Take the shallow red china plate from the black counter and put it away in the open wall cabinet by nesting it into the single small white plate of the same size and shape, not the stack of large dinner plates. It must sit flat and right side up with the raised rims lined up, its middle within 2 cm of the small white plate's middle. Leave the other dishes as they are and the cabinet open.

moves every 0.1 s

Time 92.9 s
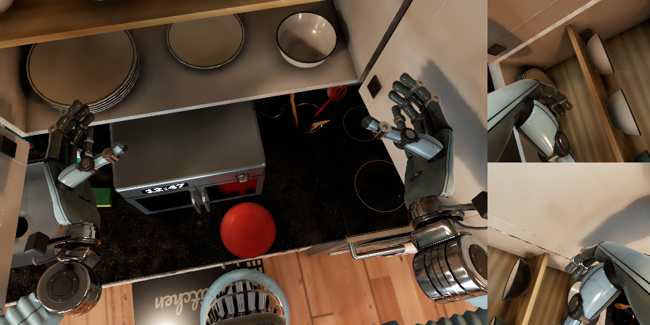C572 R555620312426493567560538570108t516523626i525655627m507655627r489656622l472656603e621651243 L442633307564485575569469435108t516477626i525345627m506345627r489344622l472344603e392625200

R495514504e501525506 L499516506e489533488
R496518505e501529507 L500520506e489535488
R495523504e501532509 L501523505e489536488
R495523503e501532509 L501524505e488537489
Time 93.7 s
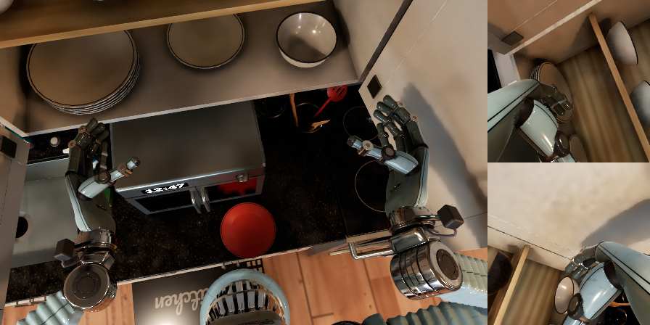C572 R555639312426493567560538570108t516523626i525655627m507655627r489656622l472656603e621670246 L441652307564485575569469435108t516477626i525345627m506345627r489344622l472344603e393641200

R495519504e500526505 L500521506e487540491
R495519504e500526505 L500520505e487540490
R495519504e500526505 L500521505e487540490
R495520503e500527505 L500522505e486541491
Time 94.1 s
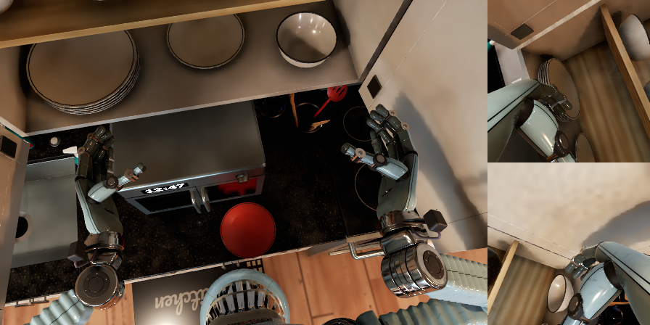C572 R555649312426493567560538570108t516523626i525655627m507655627r489656622l472656603e621680247 L442662307564485575569469435108t516477626i525345627m506345627r489344622l472344603e392651200

R496519503e500525504 L499520505e486541491
R496518503e500524504 L499520505e486540491
R495518503e500523504 L500519505e487539491
R495518503e499523504 L500520505e487540491
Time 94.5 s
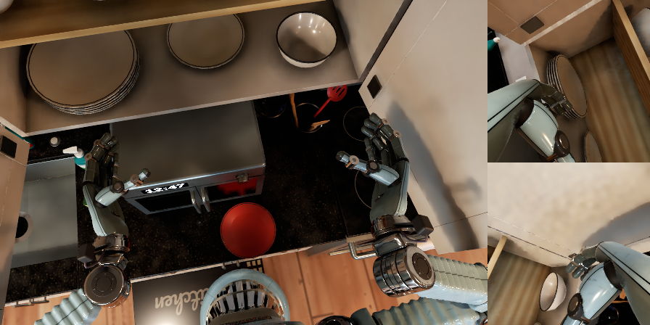C572 R555656312426493567560538570108t516523626i525655627m507655627r489656622l472656603e621689248 L441669307564485576569469435108t516477626i525345627m506345627r489344622l472344603e391661201

R496520503e499525505 L500522504e487542492
R496520503e499526506 L500522504e486542493
R495518504e499523505 L500519504e487540492
R495518504e499522504 L499519504e488540492
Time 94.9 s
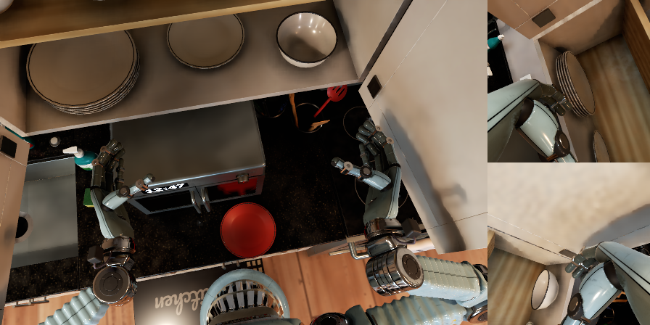C572 R555666312426493567560538570108t516523626i525655627m507655627r489656622l472656603e621699250 L441679307564485576570469435108t516477626i525345627m506345627r489344622l472344603e390672202

R496519503e499523504 L500520504e487541493
R496518502e499523504 L499520503e488541493
R496514503e499519503 L499517503e489539491
R496509503e499513502 L500512503e490533491
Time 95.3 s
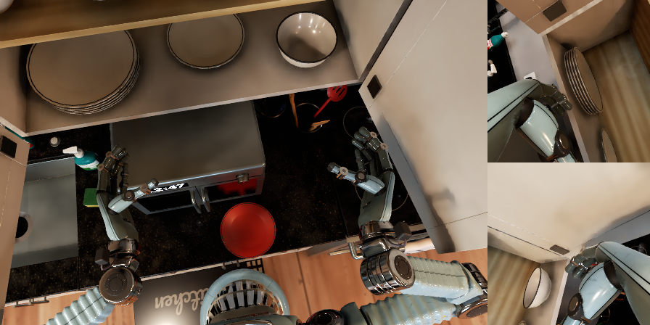C572 R555674312426493567560538570108t516523626i525655627m507655627r489656622l472656603e620708251 L441687307563485576570469435108t516477626i525345627m506345627r489344622l472344603e388684203

R496504502 Le491524491
hold
hold
hold
hold
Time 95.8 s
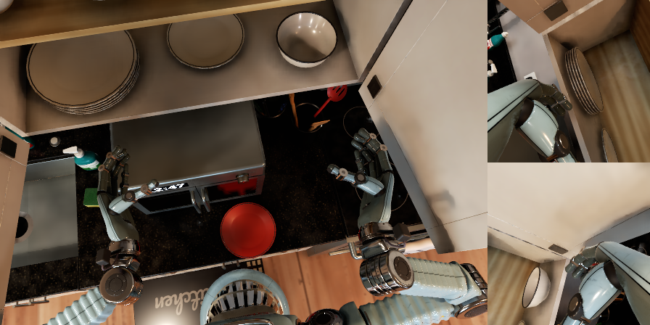C572 R555674312426493567560538570108t516523626i525655627m507655627r489656622l472656603e620709250 L441687307563484576570469435108t516477626i525345627m506345627r489344622l472344603e387687204

R495502501498500501500
R491512490492498505500
R486522478486496510500t500501500r500499500
R484527470483495513500i500499500m500499500
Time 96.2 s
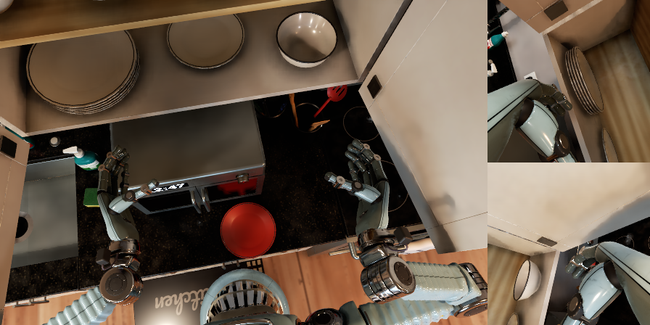C572 R553679306425494566555550567108t516523626i525655627m507655627r489656622l472656603e620710251 L441687307564484576570469435108t516477626i525345627m506345627r489344622l472344603e387687204

R484529465480496514500m500499500l500499501e502499496
R485531462478496516500i500499500e502500494
R486533458476496518500r500499500
R489533457474497519500t500501500i500499500m500499500 L499501503
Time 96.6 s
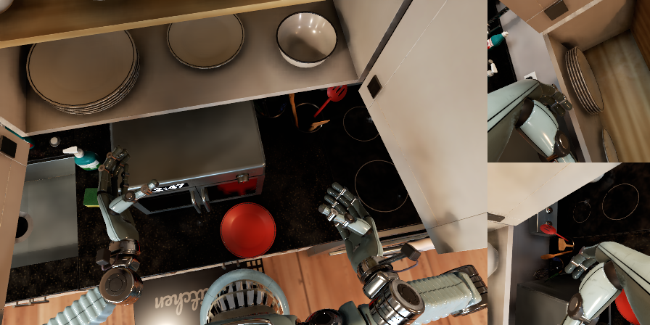C572 R548693288423495564535580548108t516524626i525654627m507654627r489655622l472655604e621712251 L441687307564484576570469435108t516477626i525345627m506345627r489344622l472344603e387687204

R491531458473499519500r500499500
R492529460472500520500t500503501i500498501r500499500
R494526463472501520500t500501500i500500499r500499500l500499501
R496524468472503519500t500502500i500499500m500499500 L500501503
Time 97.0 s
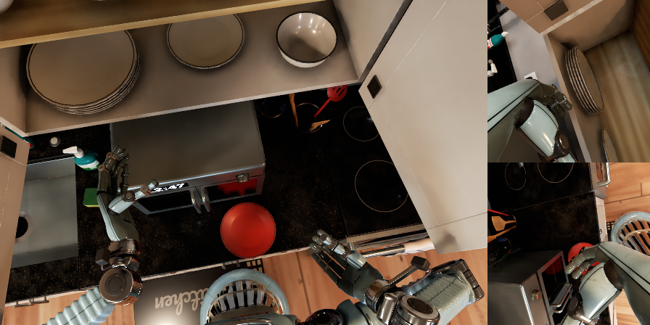C572 R546706269425498566507599512108t516526627i525652628m507654627r489653622l472655604e621721254 L441687307564485576570469435108t516477626i525345627m506345627r489344622l472344603e387687204

R498522473471505518500m500498500r500499500
R498520477471506517500t500501500i500498501
R498517482473507515500t500499500i500499500e504520491
R498510491483504509500t500499500e506510484
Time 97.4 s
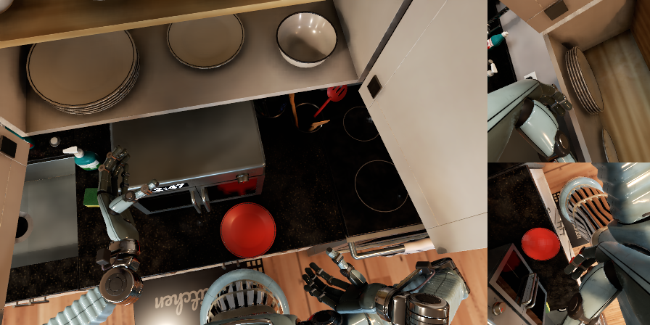C572 R546715258431507572480594472108t516527627i525651628m506652627r489653622l472654605e621733254 L441687307564485576570469435108t516477626i525345627m506345627r489344622l472344603e387687204

R498503499493501503500e509499477
Re509492475
Re509492474
Re508494475
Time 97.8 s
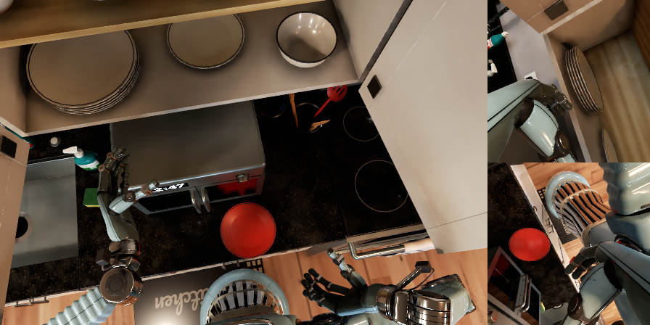C572 R546716257431510572478592466108t516526627i525651627m506652627r489653622l472654605e624733244 L441687307564485576570469435108t516477626i525345627m506345627r489344622l472344603e387687204

Re506494477
Re505495478
Ri500499500m500499500r500499500e504497479
R497504499492503504500t500501500e503504480
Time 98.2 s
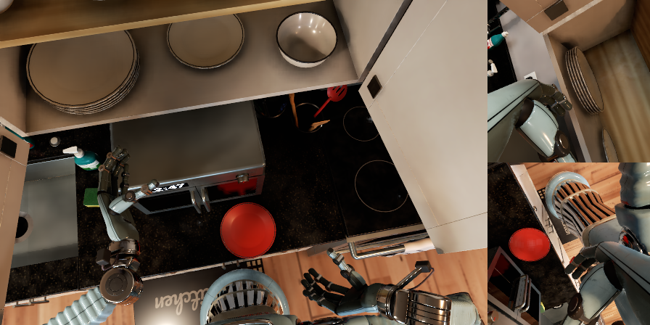C572 R546716257431510572478592466108t516526627i525651627m506652627r489652622l472654605e626731235 L441687307564485576570469435108t516477626i525345627m506345627r489344622l472344603e387686204

R497510495481507510500t500503501i500497501m500498501r500498500l500499501e502519482
R497513496474510513500t500501500i500499500m500499500r500499500e500525483
R495513500471511513500t500503501i500497501m500498501r500499500
R492515504470512512500t500499500i500500499m500500499r500499500
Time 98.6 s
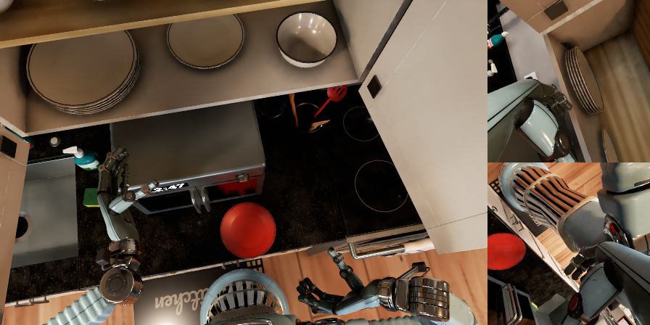C572 R546722255439525575458570442105t516528627i525649628m506650628r489651622l472653606e627737227 L442687307564484576570469435108t516477626i525345627m506345627r489344622l472344603e387687204

R489515508471513510500t500502500i500497500m500498500
R485516513471513509500i500498500m500499500
R482518517470513508500i500499500r500499500l500499501
R477521522470513508500t500501499m500499500r500498500l500499500
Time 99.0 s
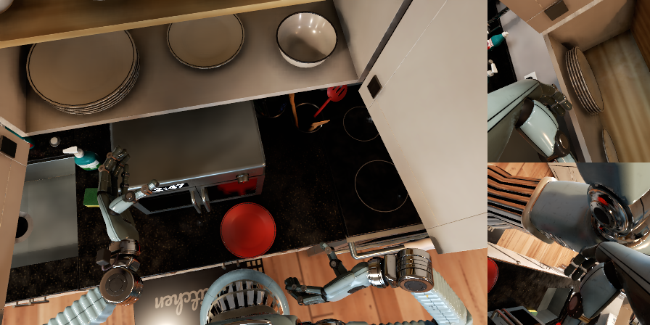C572 R541732259449551569437532430101t517530627i525646628m506649628r489650622l472653606e627737223 L441687307563485576570469435108t516477626i525345627m506345627r489344622l472344603e387687204

R472524525471513508500i500500499
R468530527472513507500t499501502m500498500r500498500l500498500
R463536529472514508500t499502501i500499500m500499500r500497500l500499498
R461544527473516510500t500501502i500498501m500497500
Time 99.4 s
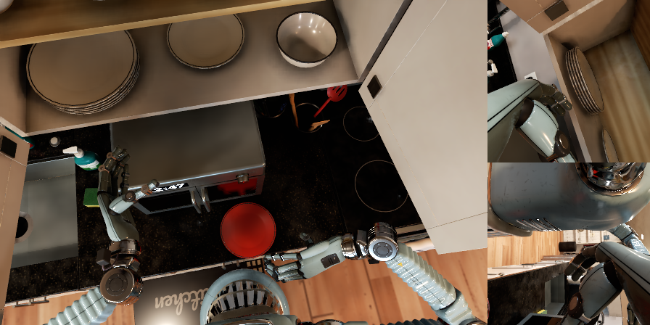C572 R531744267455571554422499437100t516530628i525646627m506647627r489648622l473648610e627726228 L441687307563485576570469435108t516477626i525345627m506345627r489344622l472344603e387687204

R462550523475518512500t500502499i500497501m500497500r500497500l499500497
R469553516478520514500t500503501m500499500l499500498e501519491 Le493512488
R479554510481521515500t500506501i500496500m500499500r500498500l500498499e502535476
R489556503483523516500t500502499i500499500m500498500e501548454
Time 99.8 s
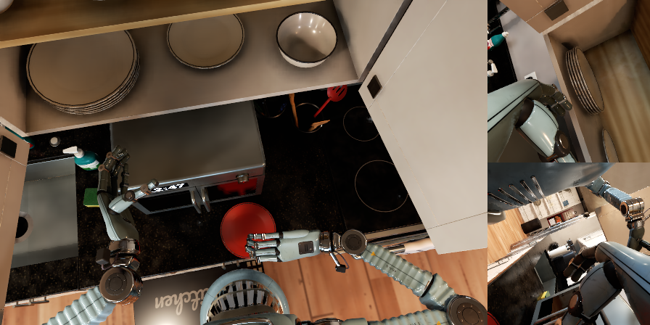C572 R518770275455582536411463474094t516534629i525643628m506645627r489645622l472647606e626731233 L441687307563485576570469435108t516477626i525345627m506345627r489344622l472344603e387687204

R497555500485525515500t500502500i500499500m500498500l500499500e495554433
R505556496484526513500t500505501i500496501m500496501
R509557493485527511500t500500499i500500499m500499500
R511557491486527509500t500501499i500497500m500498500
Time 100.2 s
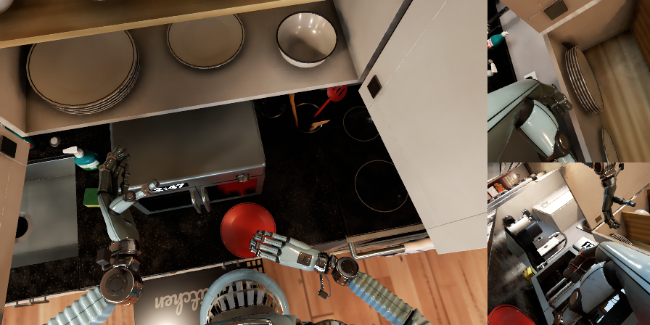C572 R520794273452580536420444520087t516538630i525640628m506642628r489644622l472646606e621756208 L442687307564485576569469435108t516477626i525345627m506345627r489344622l472344603e387687204

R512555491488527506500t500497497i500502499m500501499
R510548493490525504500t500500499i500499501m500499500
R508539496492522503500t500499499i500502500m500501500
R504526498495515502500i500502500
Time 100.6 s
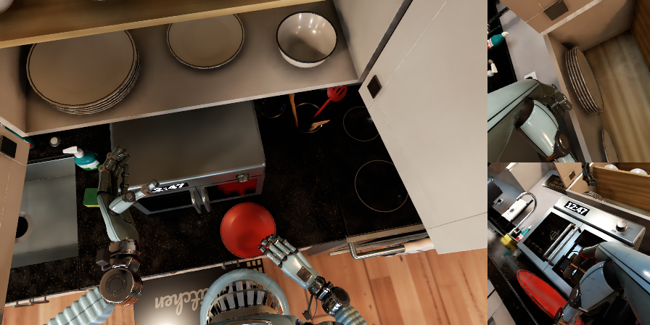C572 R526814270459582540440443556090t516536627i525641628m506642627r489644622l472646606e602769181 L441687307564485576570469435108t516477626i525345627m506345627r489344622l472344603e387687204

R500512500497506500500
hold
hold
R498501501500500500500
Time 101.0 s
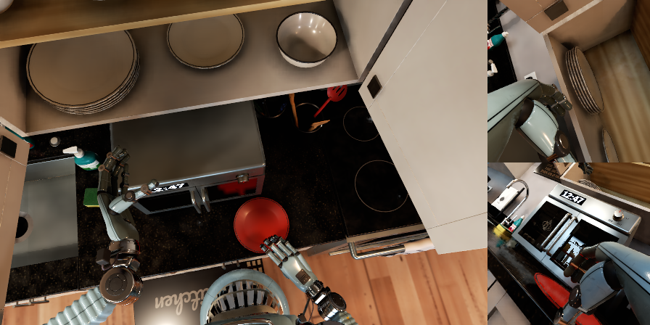C572 R527817269462583540443444561091t516535627i525642628m506642627r489644622l472646606e599769178 L441687307563485576570469435108t516477626i525345627m506345627r489344622l472344603e387687204

R498501501
R499503502501501501500t500499500r500499500
R501507506505504504500t500501500i500499500m500499500
R502512509509508507500t500499500i500501500m500500499l500499500
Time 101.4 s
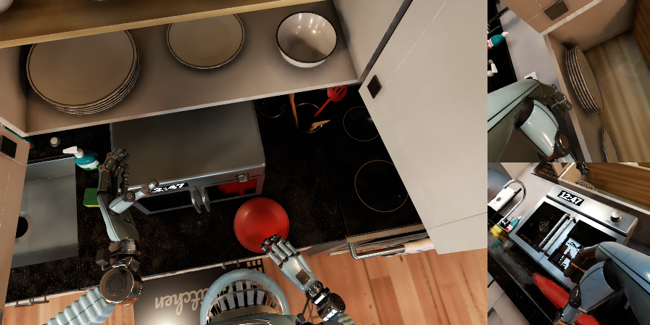C572 R527817270461582543445442560091t516535627i525642628m506642627r489643622l472646606e595772175 L441687307563485576570469435108t516477626i525345627m506345627r489344622l472344603e387687204

R502515509510510507500t500502500i500498500m500499500
R502516509510510507500t500499500i500500499r500499500
R502519509510510507500t500502500i500498500m500499500
R502522509508509507500t501500500i501500500
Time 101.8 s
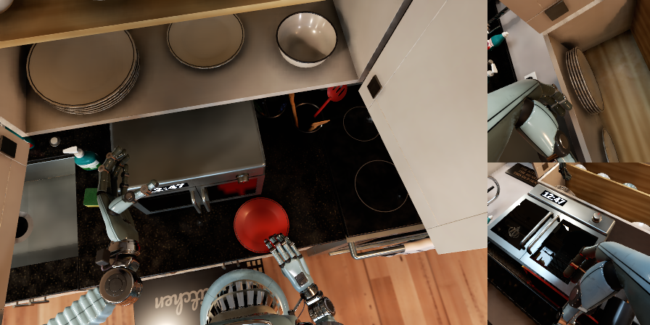C572 R528823274460569560461427557090t516535627i525641627m506641627r489643622l472645606e574783171 L441687307564485576570469435108t516477626i525345627m506345627r489344622l472344603e387687204

R501523506504505504500t500501500i500499500e483506499
R500521503i500501500e497500499
R499517501i499500500e499497495
R499512501m500501500
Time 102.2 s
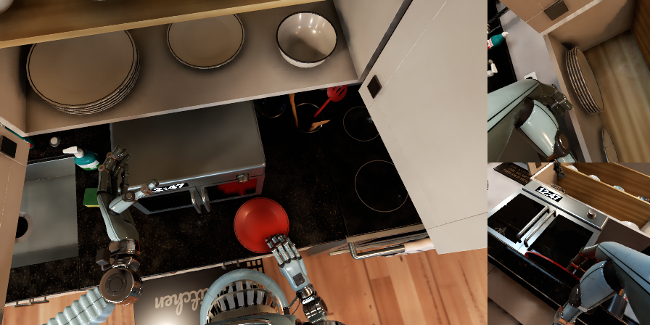C572 R529832276461563567468422554089t516536627i525641627m506641627r489642622l472645606e569788175 L441687307564485576570469435108t516477626i525345627m506345627r489344622l472344603e387687204

R499510501
R500509500
R502507497i501499500
R504505494m500498501
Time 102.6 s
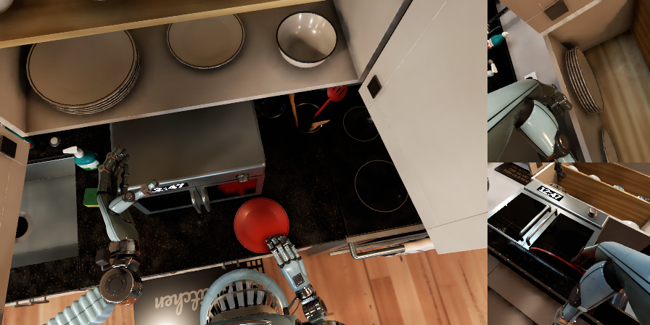C572 R529834276460562567469422554091t516536627i524644627m506644627r489642622l472645606e569789176 L441687307563484576570469435108t516477626i525345627m506345627r489344622l472344603e387687204

R506505491499500499500
R507504488i500496501m500496501
R508504487i500495501m500495501r500499501
R508504487m500494501
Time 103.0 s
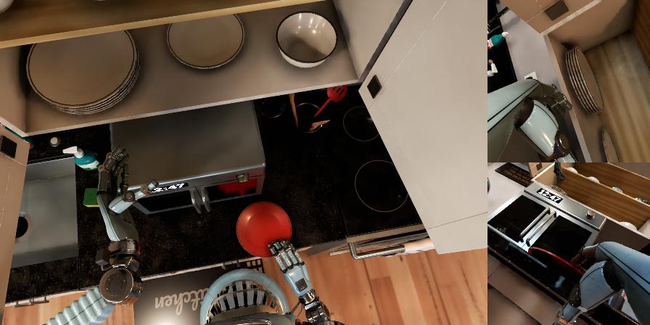C572 R532834271461562568468422554092t516536627i525644627m506644627r489643622l472645606e570786174 L441687307564484576570469435108t516477626i525345627m506345627r489344622l472344603e387687204

R507503488i500494502
R507503488m500494500
R506503489i500494501m500494500r500499500
R505503491m500494500
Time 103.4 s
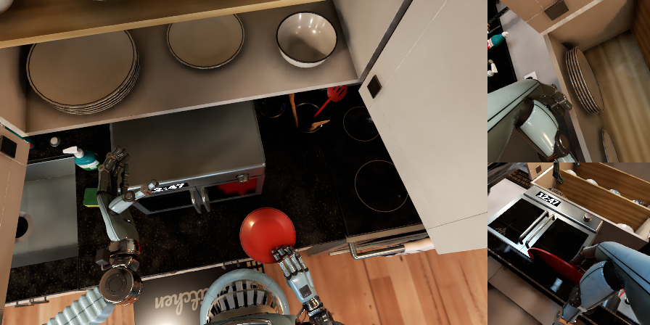C572 R535833266461562568468422554090t516536627i525642627m507642627r489642623l472645606e571784171 L441687307564484576570469435108t516477626i525345627m506345627r489344622l472344603e387687204

R503503495
Ri499495501
hold
hold
R499501501501500501500i500498501m500497501r500495500l500495500
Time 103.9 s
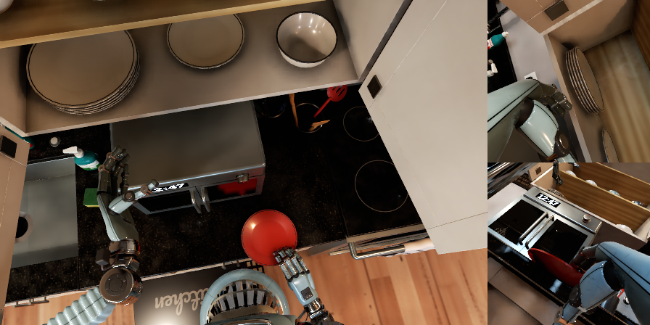C572 R535833264461562568468422554089t516536627i525641627m507641627r489642623l472645606e571783170 L441687307564484576570469435108t516477626i525345627m506345627r489344622l472344603e387687204

R498498503502500501500t500503500i500497500m500498500r500494500l500493500
R498498503503500502500i500498500m500499500
R498499503504500502500t500504501i500498500m500499500r500497500
R498500503504500502500t500504501i500497500m500498500r500498500l500498500
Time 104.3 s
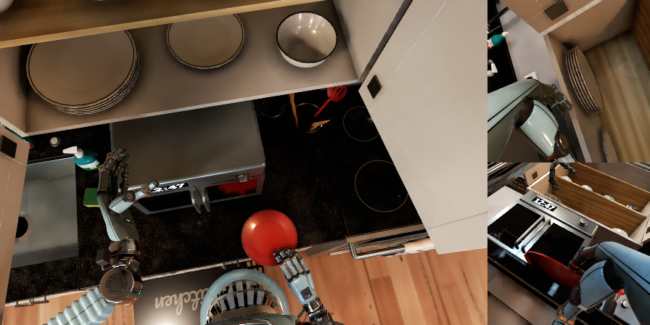C572 R535832265459558571471418550083t516539627i525638628m507639627r489636623l473638606e570785171 L441687307564485576570469435108t516477626i525345627m506345627r489344622l472344603e387687204

R498500503503500502500t500505501i500496500m500495500r500496500l500496500
R498500502503501502500t500504500i500496500m500495500r500496500
R498500502504501502500t500508500i500496500m500495500r500495500l500496500e499497496
R498500502504500502500t500503500i500496500m500495500r500496500l500497500
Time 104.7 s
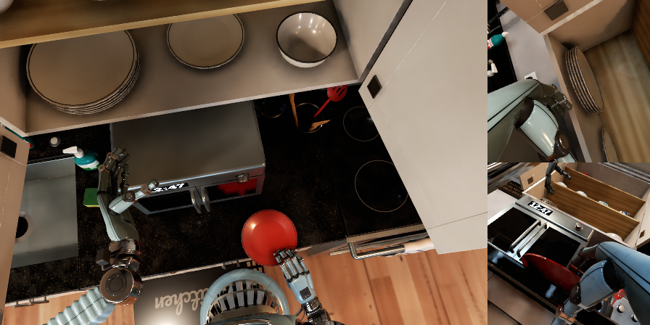C572 R534831266458552574474415545072t516545628i525633628m507633627r489631623l473634606e569786173 L441687307563484576570469435108t516477626i525345627m506345627r489344622l472344603e387687204

R498501502503500502500t500504500i500496500m500495500r500495500l500496500
R498500503503500502500t500504500i500495500m500495500r500496500l500496500
R499500502504500502500i500495500m500495500r500495500l500496500e503497498
R499500502504500502500t500504500i500495500m500495500r500496500l500496500
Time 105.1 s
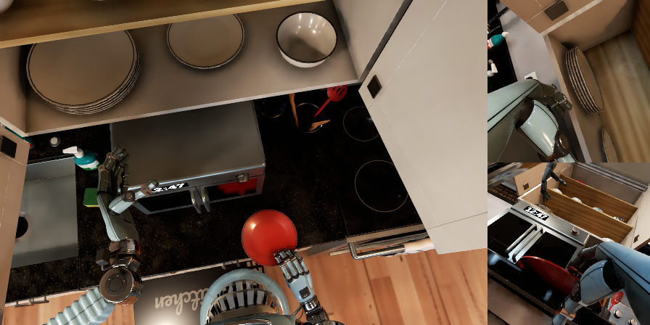C572 R534830266456546577477411540061t516551628i525627628m506627627r489626623l473629606e569788176 L441687307563484576570469435108t516477626i525345627m506345627r489344622l472344603e387687204

R499500502504500502500t500504500i500495500m500495500r500495500l500495500
R498500502503500502500t500504500i500495500m500495500r500496500l500495500
R498500502503500502500t500509499i500495500m500495500r500495500l500495500
R498499502504500502500t500504500i500495500m500495500l500496500
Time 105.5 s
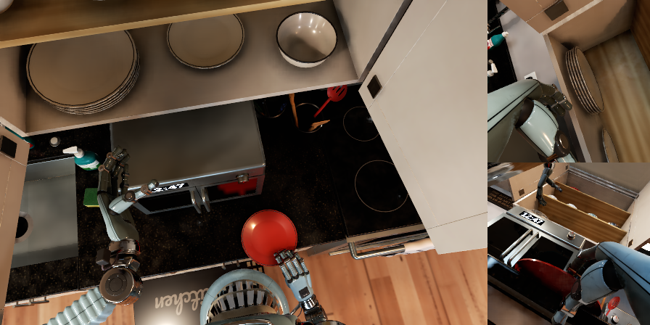C572 R533829267455540580480409535050t516556628i525621628m506621627r489620623l473623606e568790179 L441687307563485576570469435108t516477626i525345627m506345627r489344622l472344603e387687204

R499500502504501502500t500504499i500495500m500495500r500495500l500495500e502498497
R499500502504501502500t500504499i500495500m500495500
R499500502503500502500i500495500m500495500r500495500l500495500
R499500502503500502500t500505500i500495500m500495500r500496500
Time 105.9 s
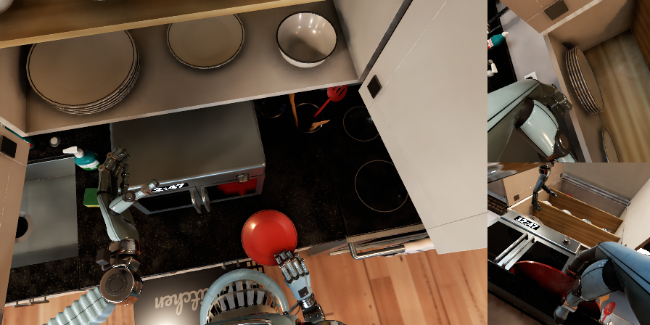C572 R533828267454534582484406530037t517562627i525615628m506615627r489615623l473617606e568792181 L441687307564485576570469435108t516477626i525345627m506345627r489344622l472344603e387687204

R499500502504500502500t500505500i500495500m500495500r500495500l500495500e503498499
R499500502504500502500i500495500m500495500r500496500l500496500
R499501501503500502500t500503499i500495500m500495500r500495500l500495500
R498500501504500502500t499504501i500495500m500495500r500496500l500496500
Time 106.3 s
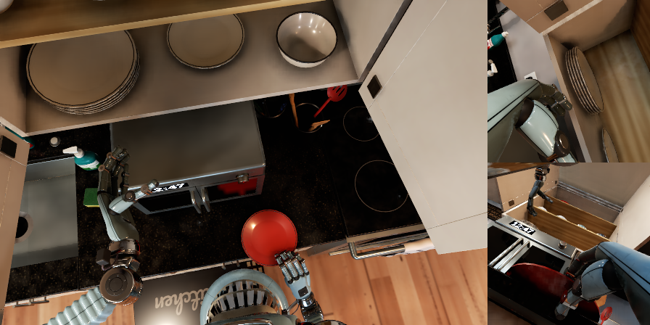C572 R533827268454528584487404524026t517567627i525609628m506609628r489609623l473612606e568794185 L441687307564485576570469435108t516477626i525345627m506345627r489344622l472344603e387687204

R499500501504500502500t500507500i500495500m500495500r500495500l500495500e503498498
R499500502504500502500i500495500m500496500r500496500l500496500
R500500502503500502500t500503499i500495500m500495500r500495500l500495500
R499499501502500501500i500495500m500496500r500496500l500496500
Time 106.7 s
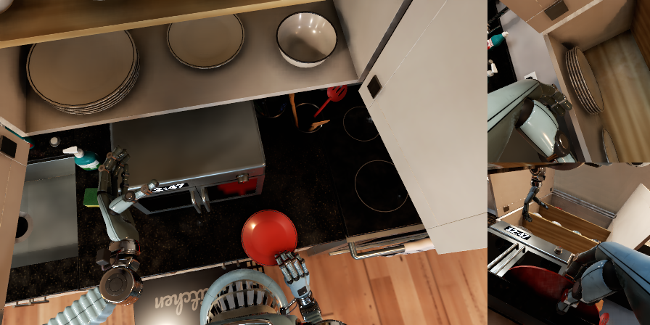C572 R533826268453521586490402519013t517575627i525603628m506603627r489604623l473606606e568796188 L441687307564485576570469435108t516477626i525345627m506345627r489344622l472344603e387687204

R499499501t499502500i500497500
Rt500504499i500500499m500501500
Rt500507498i500499499m500500499
Rt500499500i500495500m500495500r500495500l500495500
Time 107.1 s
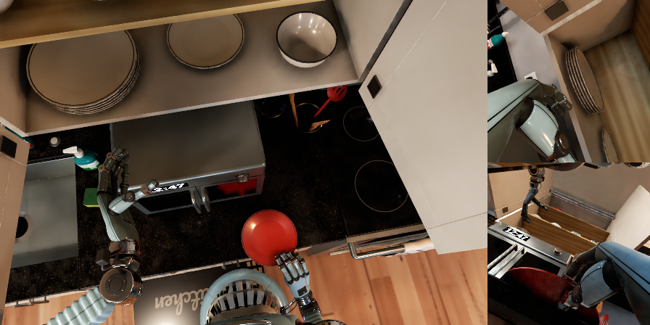C572 R533825268453520586490402518008t516577627i525601627m506601627r489601623l473604606e568795188 L441687307563484576570469435108t516477626i525345627m506345627r489344622l472344603e387687204

Rt500499500i500496500m500495500
Rt500502500i500496500m500495500r500495500l500495500
Ri500502500m500501500r499500500l500497500
Ri500502500
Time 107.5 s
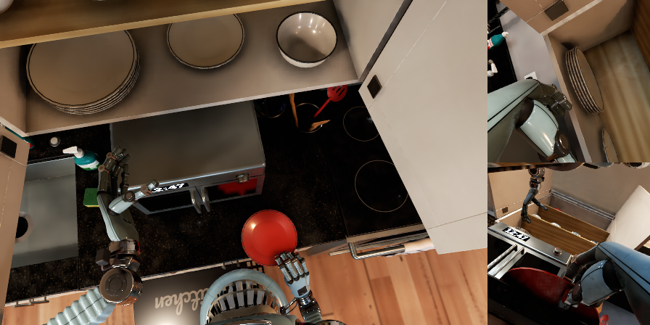C572 R533825268453520586490402518002t516579626i525597627m506597627r489597623l472598606e568795188 L441687307564484576570469435108t516477626i525345627m506345627r489344622l472344603e387687204

Rt500501499i500497499m500498499r500499499l500499500
Rt501506497i499492498m500495498
Rt501511495i498489497m500493498r500497499
Rt501513495
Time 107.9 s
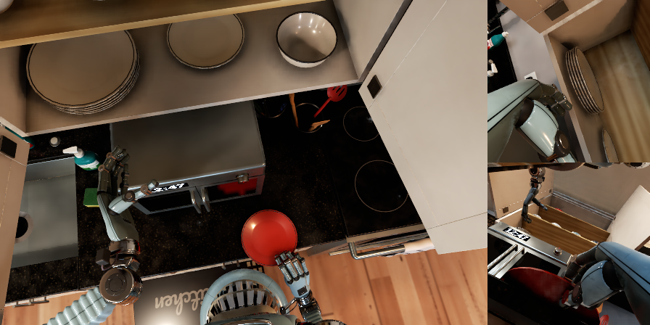C572 R533825268453520586490402518000t516581625i525596627m507596627r489597622l472598606e568795188 L441687307563485576570469435108t516477626i525345627m506345627r489344622l472344603e387687204

Rl500498500
hold
hold
R500491500504500503500
